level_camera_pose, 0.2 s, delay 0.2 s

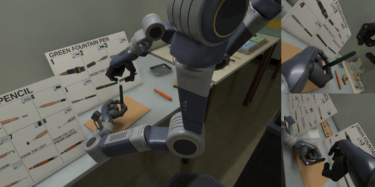R -72 407 619, 0 100 0, -100 0 6, 13, tips 17 28 107, 18 67 108, 6 43 74, -10 40 66, -22 39 60. L -70 514 619, 72 -2 69, 69 -11 -72, 0, tips 17 -35 106, 19 -56 108, 6 -45 63, -10 -43 57, -20 -38 54. Base. Camera 611, 0 60 80, 100 0 0
R482602405500600500400500506013t500500500i500500500m500500500r500500500l500500500 L482628405572498569569489428000t500500500i500500500m500500500r500500500l500500500 B500500500

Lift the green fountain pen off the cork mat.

R481602404500600500400500506013t501500499i500500499 L483628405572495569569489428000t502481490i503517488m500500501r500501500l501500500
